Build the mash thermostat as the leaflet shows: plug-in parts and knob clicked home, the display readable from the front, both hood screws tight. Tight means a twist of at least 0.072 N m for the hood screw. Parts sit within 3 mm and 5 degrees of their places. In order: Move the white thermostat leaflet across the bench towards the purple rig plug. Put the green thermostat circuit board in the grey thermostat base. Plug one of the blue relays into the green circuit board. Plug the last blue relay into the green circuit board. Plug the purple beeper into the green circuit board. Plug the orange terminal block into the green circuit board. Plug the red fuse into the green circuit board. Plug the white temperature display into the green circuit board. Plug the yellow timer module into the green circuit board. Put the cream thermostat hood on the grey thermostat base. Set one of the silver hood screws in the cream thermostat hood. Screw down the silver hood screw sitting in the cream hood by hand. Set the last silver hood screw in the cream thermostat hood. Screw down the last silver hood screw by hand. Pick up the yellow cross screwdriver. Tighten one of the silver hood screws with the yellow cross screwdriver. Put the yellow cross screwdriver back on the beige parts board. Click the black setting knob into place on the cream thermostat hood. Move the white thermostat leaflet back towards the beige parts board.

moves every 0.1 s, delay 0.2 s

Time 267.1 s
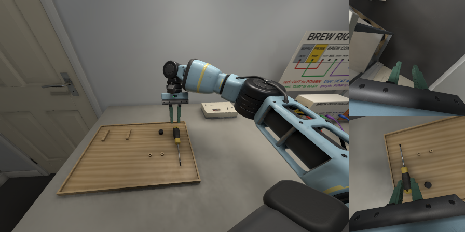C536 R500582350504590458401500490020e558537324 L337581258500600500409500458030e366537188 E475536

R501500500
hold
hold
hold
R500505501500500500535
R500510501
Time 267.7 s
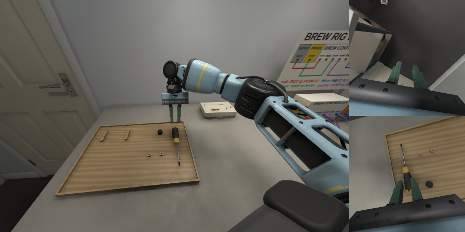C536 R500582350504590458401500490020e558537325 L337581258500600500409500458030e366537188 E475536

R500514501
R500515501
R500510500
hold
hold
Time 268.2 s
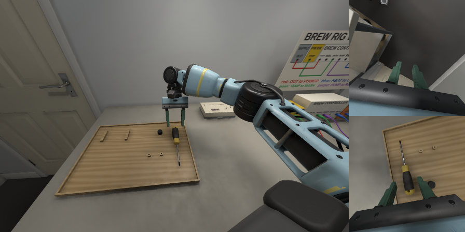C536 R500589350504590457401500490055e558541325 L337581258500600500409500458030e366537188 E475536

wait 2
R500509501500500500493
R500518501
R500524500
R500523500
R501519500
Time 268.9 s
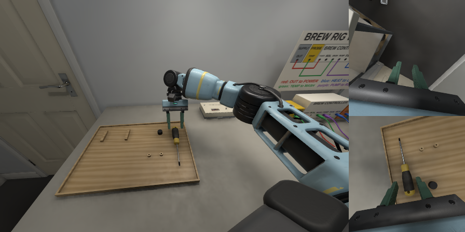C536 R500592350504590457401500490048e558542325 L337581258500600500409500458030e366537188 E475536

R500514500
R500507500
hold
hold
R500500500500500500460
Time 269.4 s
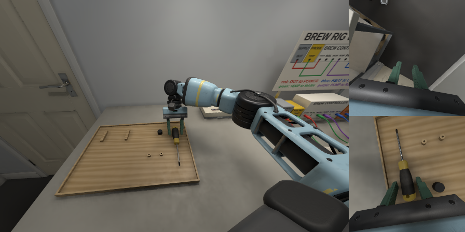C536 R500601350504590457401500490048e558547325 L337581258500600500409500458030e366537188 E475536

R500500500500500500460
R500500500500500500461
hold
hold
hold
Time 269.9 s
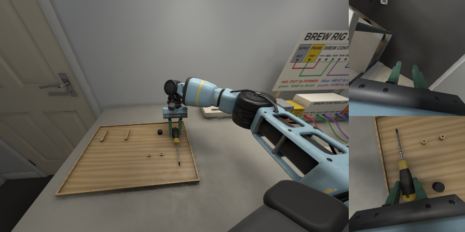C536 R500601350504590458401500490032e558547325 L337581258500600500409500458030e366537188 E475536

R500490500
R500479500e500487500
R500469500e500482500
R500466500e498484500
R500466500e496484500
R500466501e497482498
